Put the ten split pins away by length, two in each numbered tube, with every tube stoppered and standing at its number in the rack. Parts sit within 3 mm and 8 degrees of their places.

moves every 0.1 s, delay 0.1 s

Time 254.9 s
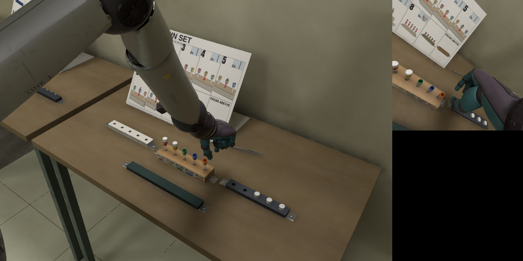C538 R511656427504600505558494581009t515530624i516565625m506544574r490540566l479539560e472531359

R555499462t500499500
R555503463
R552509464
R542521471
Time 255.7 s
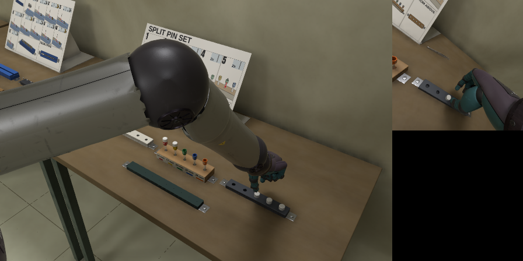C538 R538667409503600505558494581011t515528624i515565625m506544574r490540566l478539560e489550335

hold
hold
hold
hold
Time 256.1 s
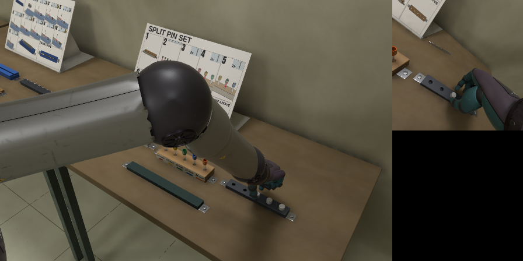C538 R539673409503600505558494581011t515528624i515565625m506544574r490540566l478539560e490556335

R498502499
R497504499t500505500i500495500
R497504499
Ri500494500
Rt500504500i501494500
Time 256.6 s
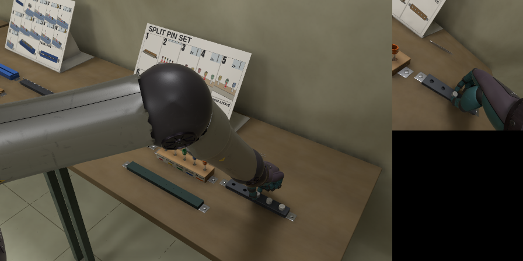C538 R538674409503600505558494581005t515532624i515561626m506544574r490540566l478539560e490557335

Rt500500499i500498500
R498493500t501506498i501494498m500500499r500500499l501500499
R495485502t501511497i502489496m500500497r500500497l501500497
R492470505t501514496i502487495
